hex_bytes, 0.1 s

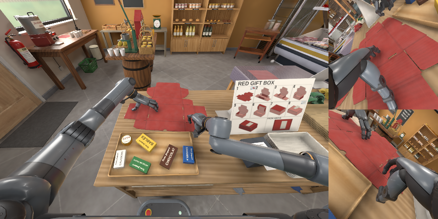R 166 520 367, -3 99 14, -22 -14 97, 24, tips 17 18 107, 26 73 109, 6 44 75, -13 40 67. L -134 556 529, 1 100 1, -100 1 -1, 96, tips 17 37 106, 32 -129 106, 6 -131 108, -20 -130 104. Base. Head 0 46. Camera 1376, 0 72 70, 100 0 0

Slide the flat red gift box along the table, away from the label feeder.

7FC7F184A800800800C07800800800800800800800800800800800800800800800800800800000800800800800800800800800800800800800800800800800800
